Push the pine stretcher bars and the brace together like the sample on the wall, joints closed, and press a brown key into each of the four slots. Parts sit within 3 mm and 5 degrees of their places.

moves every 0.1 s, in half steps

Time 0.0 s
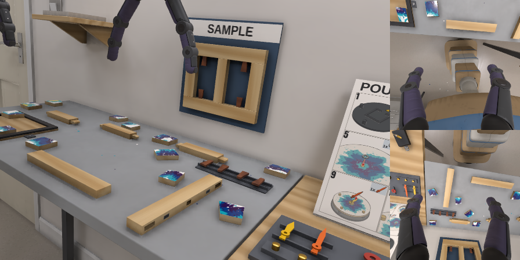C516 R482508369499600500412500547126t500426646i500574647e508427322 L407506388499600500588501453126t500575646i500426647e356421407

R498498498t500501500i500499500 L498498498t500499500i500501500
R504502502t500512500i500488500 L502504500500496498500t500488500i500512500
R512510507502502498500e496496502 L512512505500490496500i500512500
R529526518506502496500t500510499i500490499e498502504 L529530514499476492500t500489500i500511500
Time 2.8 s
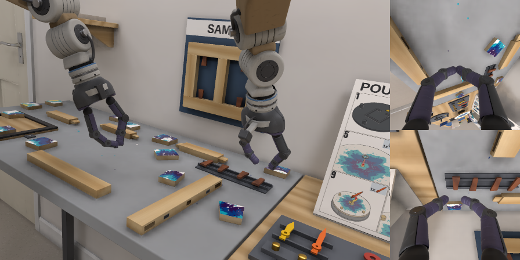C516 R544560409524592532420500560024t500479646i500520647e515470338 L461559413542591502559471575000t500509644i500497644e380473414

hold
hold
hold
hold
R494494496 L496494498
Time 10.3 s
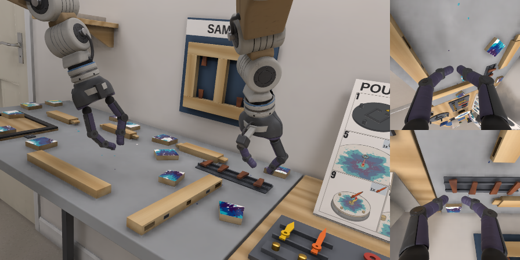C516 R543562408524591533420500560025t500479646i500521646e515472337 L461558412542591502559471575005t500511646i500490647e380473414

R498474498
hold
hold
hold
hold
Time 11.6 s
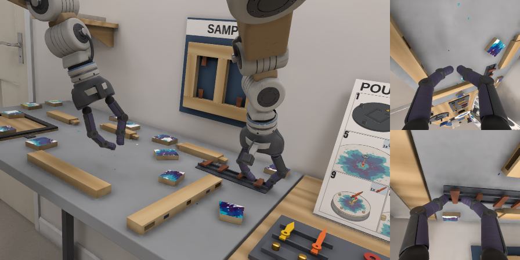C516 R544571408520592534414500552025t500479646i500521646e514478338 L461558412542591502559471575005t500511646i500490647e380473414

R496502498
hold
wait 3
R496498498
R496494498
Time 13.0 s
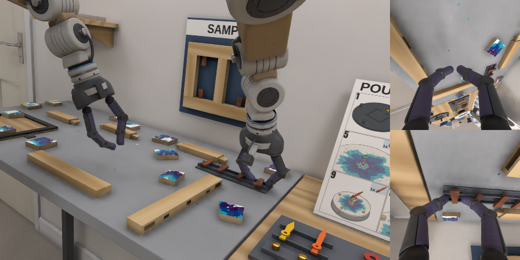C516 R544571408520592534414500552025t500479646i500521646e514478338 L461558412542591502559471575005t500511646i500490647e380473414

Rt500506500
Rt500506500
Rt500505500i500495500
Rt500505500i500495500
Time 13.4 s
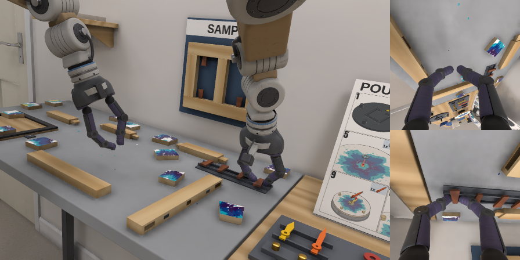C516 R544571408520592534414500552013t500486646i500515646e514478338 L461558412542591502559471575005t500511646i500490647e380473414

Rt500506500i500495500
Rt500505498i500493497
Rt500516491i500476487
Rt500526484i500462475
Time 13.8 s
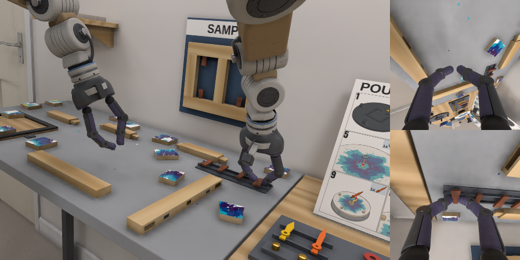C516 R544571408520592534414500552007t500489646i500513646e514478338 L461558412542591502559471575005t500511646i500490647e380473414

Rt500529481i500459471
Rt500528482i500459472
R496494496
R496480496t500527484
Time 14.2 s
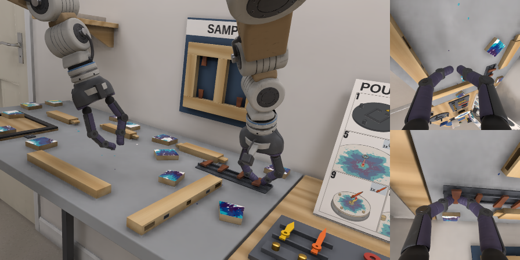C516 R544571408520592534414500552005t500491645i500513646e514478338 L461558412542591502559471575005t500511646i500490647e380473414

R496460496
R490436497498494500500
R480422495494484498500
R455436491486464499500
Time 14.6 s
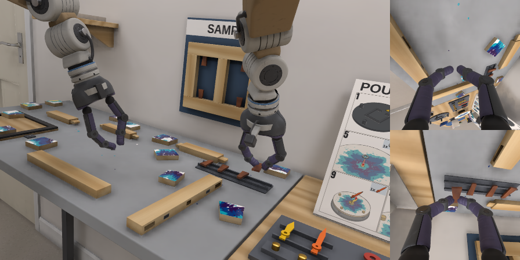C516 R542560408519592534412501547005t500491645i500512646e517470335 L461558412542591502559471575005t500511646i500490647e380473414

R431460486480442499500
R407480484476422500500
R393490481476408500500e481482521
R387494481480402503500e479490523
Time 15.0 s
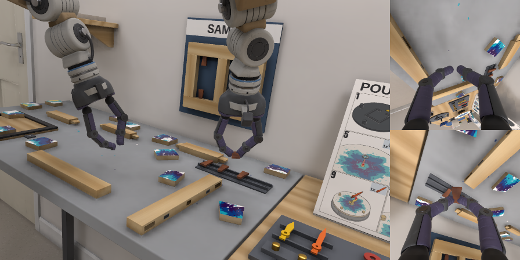C516 R524555405504597526400506496005t500491645i500512646e515463337 L460558412542591502559471575005t500511646i500490647e380473414

R387498481484402507500
R384502479489400511500
R385506481495400514500e476506528
R387510483501402516500
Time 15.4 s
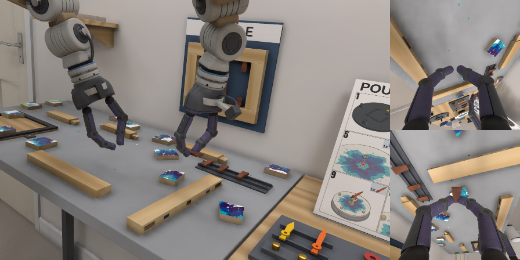C516 R501555401483598513428497430005t500491645i500512646e511461341 L460558412542591502559471575005t500511646i500490647e380473414

R389518481505402520500
R395520483509406521500
R407520484511420521500e474528528
R431514488511444517500e481528517
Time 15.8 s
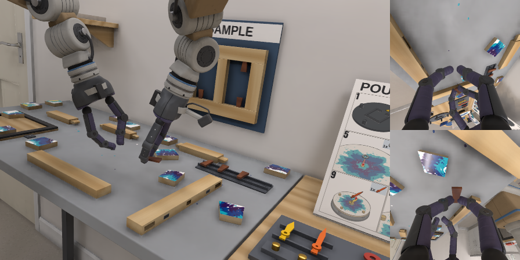C516 R479560398465594501488497401005t500491645i500512646e506464346 L460558412542591502559471575005t500511646i500490647e380473414

R455508491509464511500
R478502493504482506500
R492498497
hold
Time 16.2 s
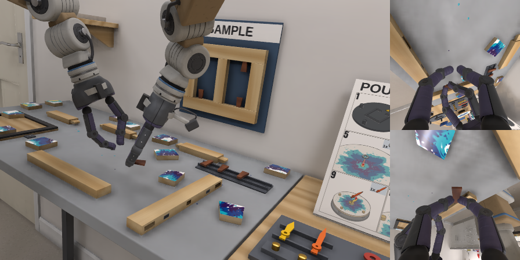C516 R473561397460592499504500400005t500491645i500512646e505466348 L461558412542591502559471575005t500511646i500490647e380473414

hold
B501501497
B502503489
B505507477
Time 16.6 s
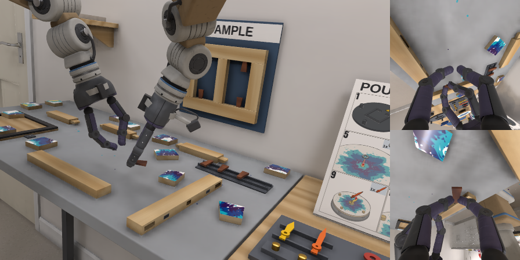C516 R474561396460592500502500400005t500491645i500512646e505466347 L462558412542591501561471574005t500511646i500490647e381473415

B508511464
B510514453
B512517443
B515519434
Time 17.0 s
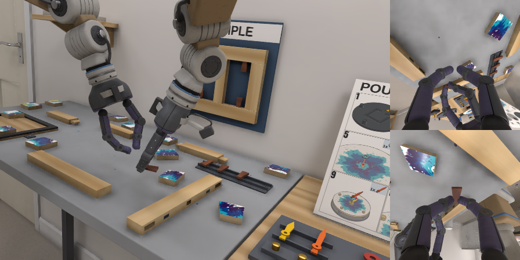C516 R481561390460592505487500401005t500491645i500512646e505466338 L472558408541591495571471564005t500511646i500490647e391473422

B516521428
B518523423
B518523420
B518523420
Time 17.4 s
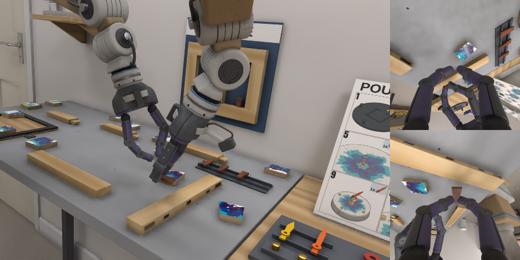C516 R491561380462592514465500406005t500491645i500512646e502466324 L485558399539591486584471546005t500511646i500490647e409473431

B517522424
B516521429
Rt500526484i500459471 B515519434
B513516443
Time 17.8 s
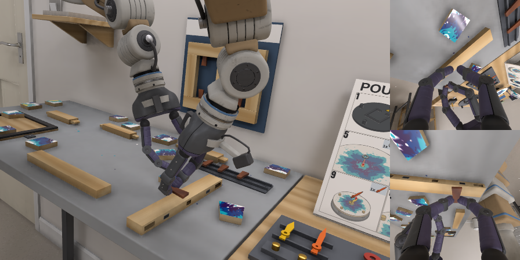C516 R497561369466592522447500415005t500491645i500512645e496466311 L496558389536591478591471528005t500511646i500490647e428473435

B510514453
B508511464
B505507477
hold
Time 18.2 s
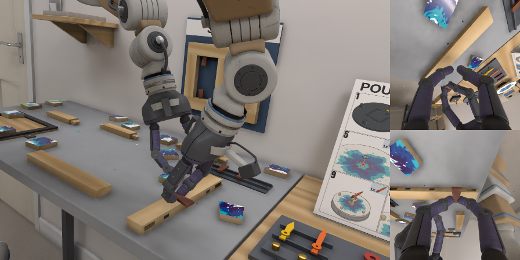C516 R499561363468592525439500421005t500491645i500512645e492466305 L500558383533591475594471520005t500511646i500490647e439473436

hold
hold
R496512500500498500500 L498510498t500494500i500505500 B500500500
R494528500500496500500 L500524498500502500500
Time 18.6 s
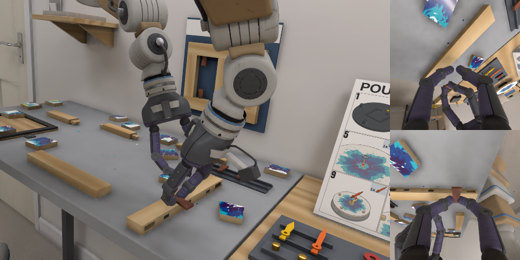C516 R499563363468591524440500420005t500491645i500512645e492467306 L500560383533591475594471519001t500508646i500491647e439473436

R494536500500494500500 L500534496t500494500i500505500
R496534500 L500536494t500495498i500507497
R494528500500498498500 L498530496t500485493i500522489
R494522500e497528508 L496522498t500476486i500534478
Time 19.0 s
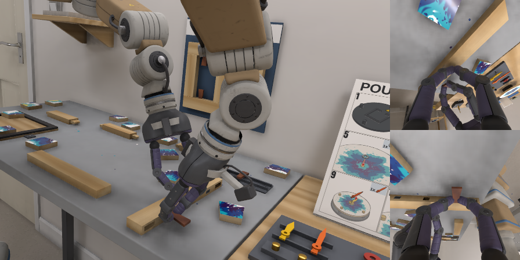C516 R498571363467592523442500418005t500491645i500512645e492472308 L500567382533591475594471519000t500505646i500494647e439479433

R496514500 L496516502t500470479i500542467
R498510500 L496514502
L498516504500500500500i500540469
L498518504
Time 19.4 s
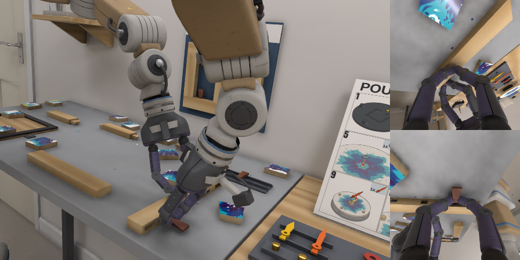C516 R498573363468592524442500419005t500491645i500512645e491475309 L500568382534591474594470519000t500505646i500496644e439480433

L498518504i500539471
hold
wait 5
R500498500
R502498500
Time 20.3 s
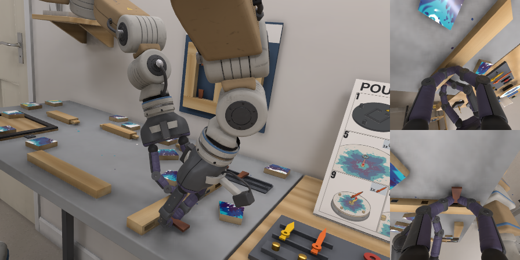C516 R498573364468592524442500419005t500491645i500512645e491476309 L500568382534590474594470519000t500505646i500496644e439480433

hold
hold
hold
R498482500 L496498502t500473482i500536475
R498462498 L496478500500500500500t500485491i500521489
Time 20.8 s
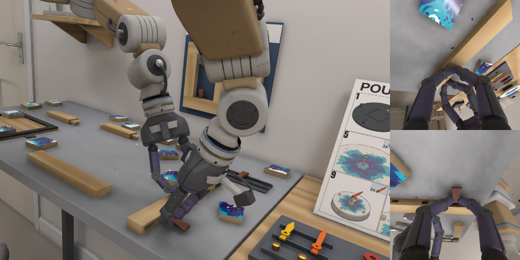C516 R499572363468592523442500419005t500491645i500512645e491475309 L500568382534591474594471519000t500505646i500496645e439480433

R502436498500506498500 L494460500t500500498i500501499
R506424496496514498500 L494452500t500506501i500495501
R518438493490532497500 L494466498
R535464488486550495500 L496482500i500496501
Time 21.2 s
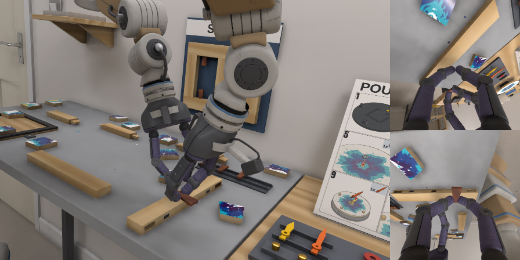C516 R502559363472593524433499426005t500491645i500512645e492466304 L500561382534590474594470519001t500510646i500492646e439475435

R551482485484568493500
R561492484484580493500
R563496484487588491500t500526485i500458470
R563496482491588491500
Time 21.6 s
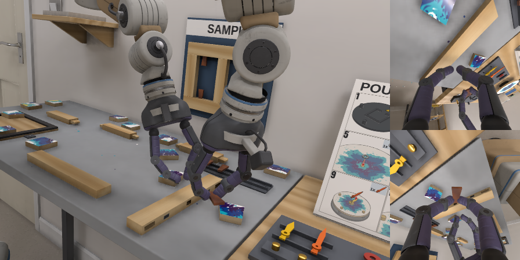C516 R515557359491597524403498474005t500491645i500512645e493466299 L500560382534591474594470519004t500511646i500490647e439475435

R561498482497586490500
R565502482501588490500
R563508482507590490500
R561512484511586489500
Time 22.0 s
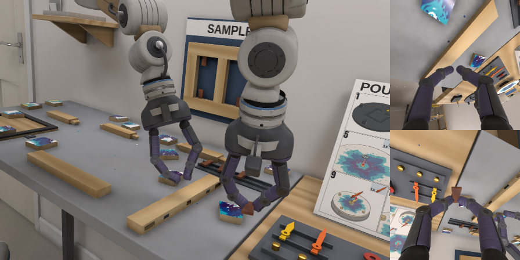C516 R529558355513596524407503537005t500490645i500512645e493470295 L500560382534590474594470519004t500511646i500490647e439475435

R557514484515580491500e499524492
R551512485517572491500e499528492
R537508490515552491500e500524494
R522506495510532493500
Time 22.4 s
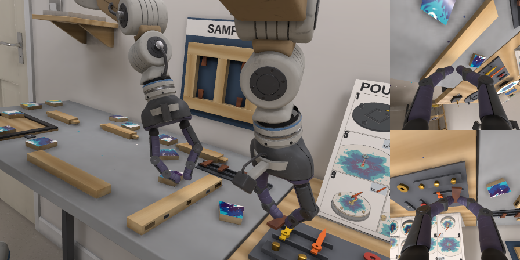C516 R541561352530592523438501578005t500490645i500512645e493475293 L500560382534591474594470519004t500511646i500490647e439475435

R508500499504514496500
hold
R496496500500500500500
hold
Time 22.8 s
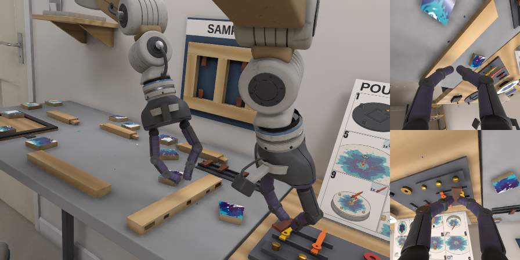C516 R543562352533592522443501582005t500490645i500512645e493476293 L500560382534590474594470519004t500511646i500490647e439475435

hold
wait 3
R494496502
hold
hold
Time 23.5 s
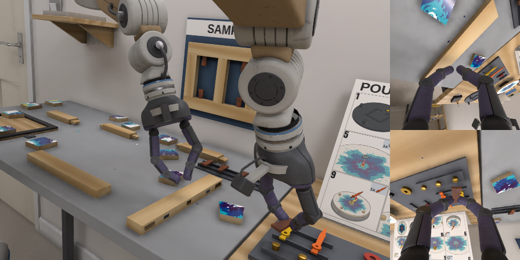C516 R542561352533592523443501582005t500490645i500512645e493476293 L500560382534591474594470519004t500511646i500490647e439475435

hold
B501499504
B503498515
B507495531
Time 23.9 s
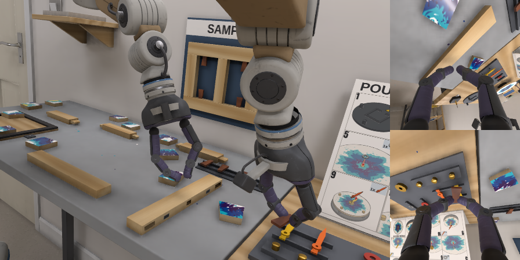C516 R543561356532592524440500580005t500490645i500512645e495476294 L500560385534591475593470521004t500511646i500490647e438475436

B510493546
B513491559
B515490567
L496496500 B516489571
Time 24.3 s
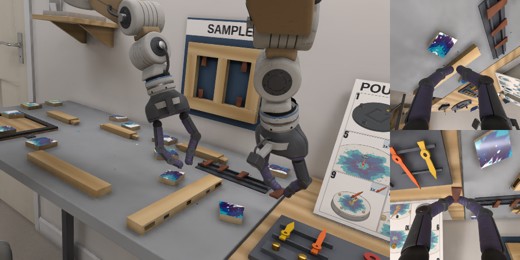C516 R547562382528592529427500569005t500490645i500512645e510476311 L500560402538591481588471537004t500511646i500490647e431475442

B515490569
B514491563
B511492550
B508494536
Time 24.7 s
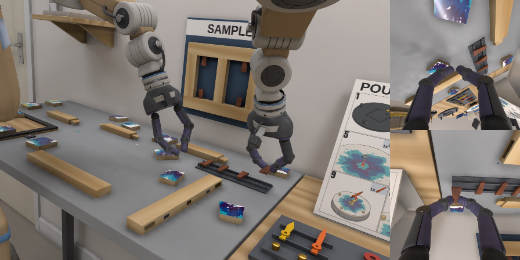C516 R547562408522592533417501555005t500490645i500512645e522476332 L496560419541590488580471552004t500511646i500490647e421475447

B505497520
hold
R496496498
hold
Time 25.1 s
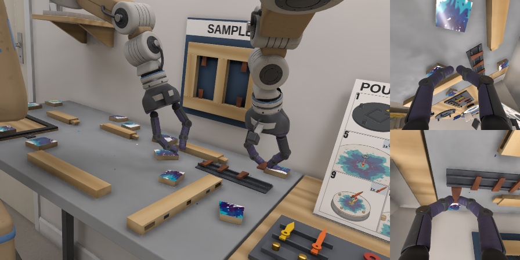C516 R546561411522592534416501553005t500490645i500512645e524476337 L496560421541590489579470553004t500511646i500490647e419475448

hold
hold
hold
hold
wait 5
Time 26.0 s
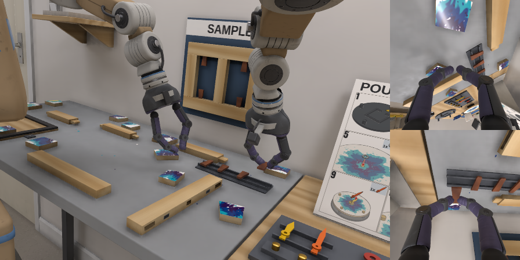C516 R547561411522592534416500554005t500490645i500512645e524476337 L496560421541591489579470553004t500511646i500490647e419475448

R498508500
R498520502500502500500
R498526502
R498526502
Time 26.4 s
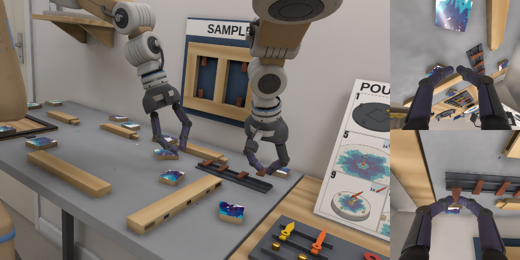C516 R547566411522592533416500554005t500490645i500512645e524478338 L496560421541591489579470553004t500511646i500490647e419475448

R498522500
R496518498
R496512498
R496506498
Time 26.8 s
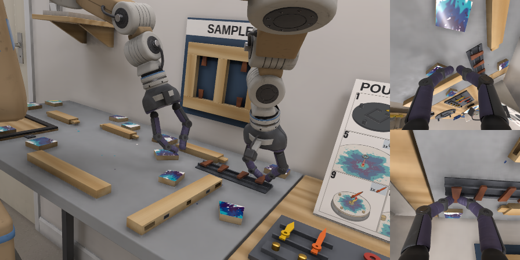C516 R547570411522592533416500554005t500490645i500512645e523481339 L496560421541590489579470553004t500511646i500490647e419475448

hold
hold
R496502500500500500500
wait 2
R496502498508500496500
